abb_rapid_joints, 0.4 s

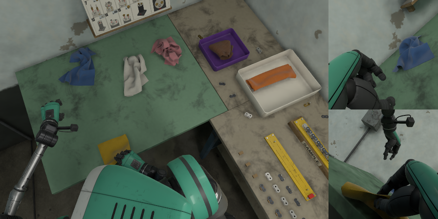R joints -39 13 -21 122 -50 13 43, 309 -6 864, 64 44 -63, 52 35 78, 0, tips 15 37 126, 16 53 126, 6 44 66, -10 41 59, -21 40 53. L joints 49 46 -56 105 20 -47 48, 600 127 977, 40 -10 -91, -88 23 -42, 20, tips 15 -23 124, 15 -71 125, 6 -43 74, -10 -40 66, -21 -39 60. Torso joints 312. Base. Camera -14 -92 2042, 35 -17 -92, -45 -89 0
T_ROB_R: MoveAbsJ [-39.0,12.7,-20.9,121.8,-49.5,13.4,43.3], vmax, fine, tool0;
T_ROB_R: g_MoveTo 0.0;
T_ROB_R: Set_thumb [15.1,37.0,125.6];
T_ROB_R: Set_index [16.3,52.9,126.0];
T_ROB_R: Set_middle [6.3,43.7,66.0];
T_ROB_R: Set_ring [-9.6,40.9,58.6];
T_ROB_R: Set_little [-21.3,40.5,53.1];
T_ROB_L: MoveAbsJ [48.9,45.7,-56.0,104.8,19.6,-47.4,48.4], vmax, fine, tool0;
T_ROB_L: g_MoveTo 19.5;
T_ROB_L: Set_thumb [14.8,-22.8,124.1];
T_ROB_L: Set_index [15.1,-71.4,125.2];
T_ROB_L: Set_middle [6.3,-43.2,74.2];
T_ROB_L: Set_ring [-10.0,-39.8,66.3];
T_ROB_L: Set_little [-21.0,-38.9,59.8];
Set_torso [311.8];
Set_base [0.0,0.0,0.0];

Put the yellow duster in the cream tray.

T_ROB_R: MoveAbsJ [-34.8,17.6,-25.5,128.7,-49.4,-1.3,46.3], vmax, fine, tool0;
T_ROB_R: g_MoveTo 0.3;
T_ROB_R: Set_thumb [15.3,47.4,122.7];
T_ROB_R: Set_index [17.3,45.2,123.6];
T_ROB_R: Set_middle [6.3,43.7,66.7];
T_ROB_R: Set_ring [-9.6,41.9,59.5];
T_ROB_R: Set_little [-21.0,40.5,52.9];
T_ROB_L: g_MoveTo 19.6;
T_ROB_L: Set_thumb [15.0,-23.4,124.2];
T_ROB_L: Set_index [14.6,-70.8,125.1];
T_ROB_L: Set_middle [6.3,-43.1,74.2];
T_ROB_L: Set_ring [-10.0,-39.9,66.2];
T_ROB_L: Set_little [-20.8,-38.8,59.8];
Set_base [-0.1,0.1,0.0];
